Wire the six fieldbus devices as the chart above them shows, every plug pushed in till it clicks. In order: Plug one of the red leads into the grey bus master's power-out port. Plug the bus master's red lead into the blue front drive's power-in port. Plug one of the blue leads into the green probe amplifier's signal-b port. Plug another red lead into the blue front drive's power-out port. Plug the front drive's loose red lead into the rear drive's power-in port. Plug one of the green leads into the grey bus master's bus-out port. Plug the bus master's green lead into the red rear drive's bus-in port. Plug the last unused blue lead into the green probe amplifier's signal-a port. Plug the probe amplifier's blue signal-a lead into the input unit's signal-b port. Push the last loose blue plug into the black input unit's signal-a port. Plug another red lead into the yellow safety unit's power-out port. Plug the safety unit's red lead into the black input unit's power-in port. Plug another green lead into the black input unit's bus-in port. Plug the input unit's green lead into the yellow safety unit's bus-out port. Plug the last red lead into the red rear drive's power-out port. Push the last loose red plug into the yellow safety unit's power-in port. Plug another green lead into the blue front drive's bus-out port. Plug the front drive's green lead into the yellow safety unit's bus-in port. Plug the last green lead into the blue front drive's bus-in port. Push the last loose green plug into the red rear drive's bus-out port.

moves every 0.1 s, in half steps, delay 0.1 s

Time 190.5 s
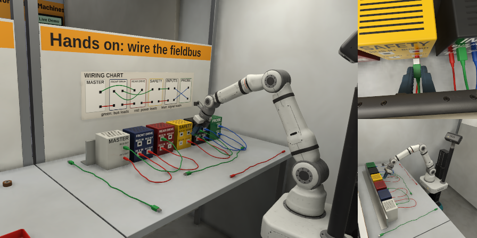C512 R527604629466588532568500573014e606517548

hold
R500500500
R496502506
R489502509
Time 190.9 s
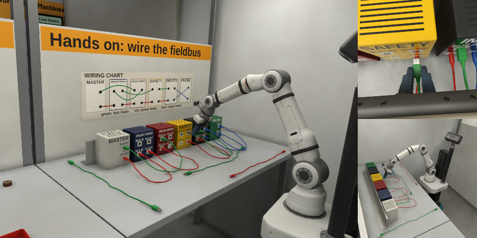C512 R526604630465588532568500573014e606517549

R485502513
R485498513
R487500513
R485500515
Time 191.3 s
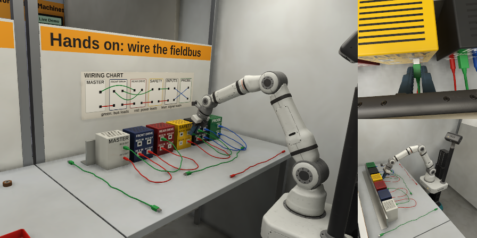C512 R524605632466588532568500573014e603519551

R485500515
R487500511
hold
R489500509
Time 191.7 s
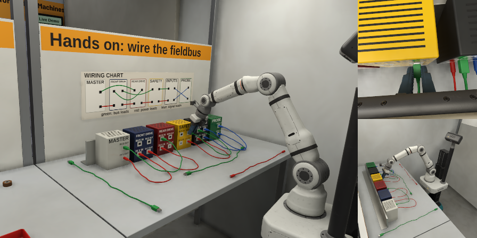C512 R522604634466589531568500573014e602520552

R491500507
R489500509
R487500511
hold
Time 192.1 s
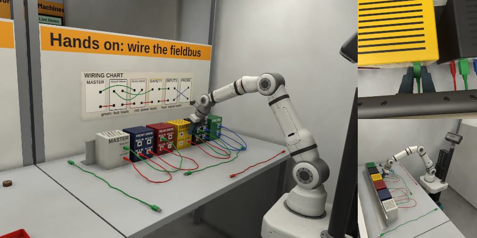C512 R522604634467589531568500573014e601521553

R485500513
hold
hold
R498502502502500502500
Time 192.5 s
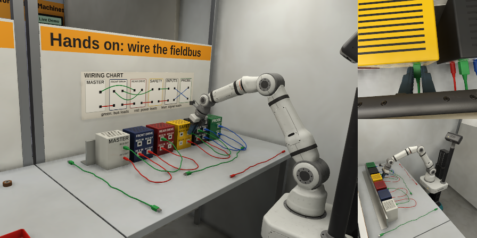C512 R522604634467589531568500573014e601521553

R498502502504500504514
hold
R498500502
hold
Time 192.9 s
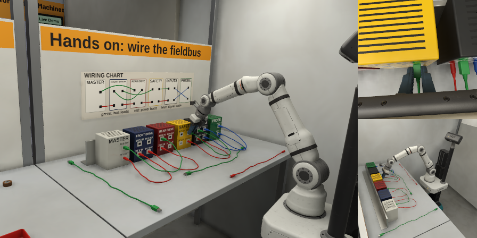C512 R522604634466588532568500573014e602520552

hold
hold
hold
hold
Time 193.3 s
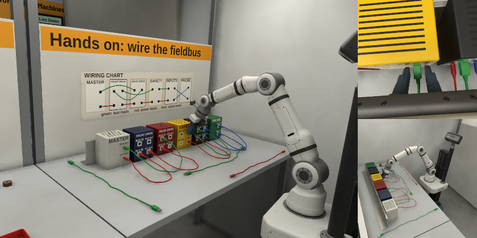C512 R522605634466588532568500573028e602520552

R502496498
R509482491
R519468481500498500500
R531462462500492500500
R538466443500484500500
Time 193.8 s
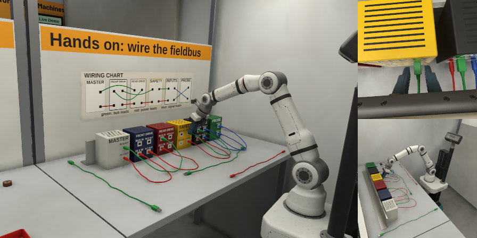C512 R524600631465588532567500574028e607516548

R542478425500474500500
R544494415500466500500
R542506415500464500500
R538512419500464500500
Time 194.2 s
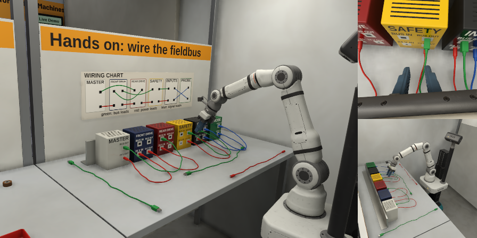C512 R534597614459588524550500586028e618509536

R536514424498462500500
R533514428498462498500
R531514432500462498500
R531514432500462500500
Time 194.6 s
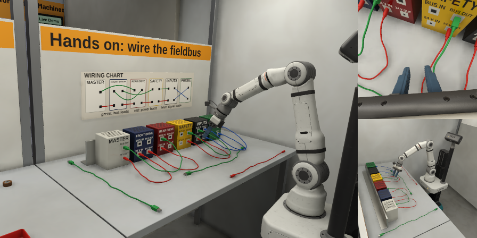C512 R542600598454588512524499597028e625506528

R531514434498464500500
R531514434498464498500
R531514434500462498500
R531512434500462500500
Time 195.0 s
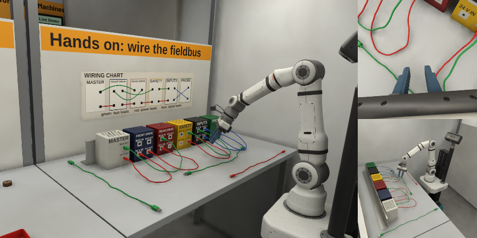C512 R548603583453588499496500600028e630505523

R531512434498464500500
R531514434498464498500
R531514432500464500500
R531516428500462500500
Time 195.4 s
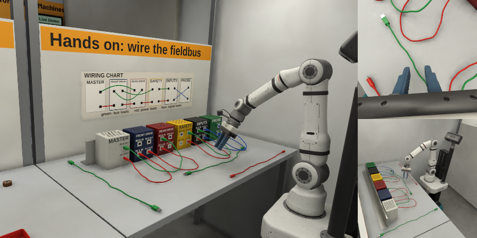C512 R555606569455588486469500595028e634504518

R534518426500462500500
R534524426500464498500
R534528426498466498500
R533532428498468500500
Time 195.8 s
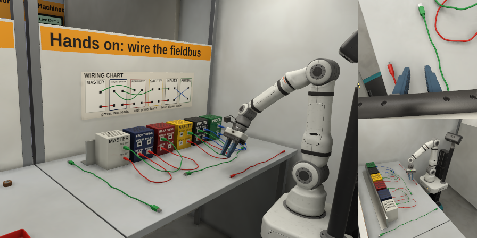C512 R563610553461588474444499583028e638504513

R529534440500472500500
R522536453500478500500
R512536471500486500500
R507534484498492498500
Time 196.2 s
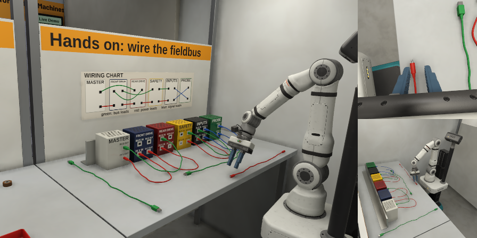C512 R568618541466588467429499571028e638504513

R505520492
R502506498500500500500
hold
hold
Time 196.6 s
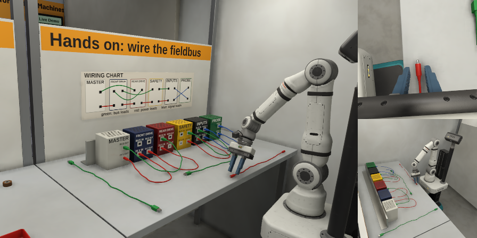C512 R569621539467588466428500569028e636504515

R498500502
R498504500
R496508500
R496510500
